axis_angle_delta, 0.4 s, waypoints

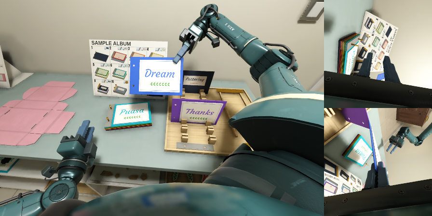R 463 -383 265, -7 80 -60, -56 47 69, 3. L 474 -5 121, 87 -49 -3, 6 5 100, 26. Base. Head -36 44. Camera 96 -48 486, 58 -42 -70, -59 -81 0

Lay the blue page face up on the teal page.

right position: 3.3 6.3 -2.5; rotation: 0.64 0.77 0.03 16.8; gripper: 0.0
left position: 1.0 -3.8 3.0; rotation: -0.39 -0.85 -0.36 17.3
base: 0.0 0.0 0.0
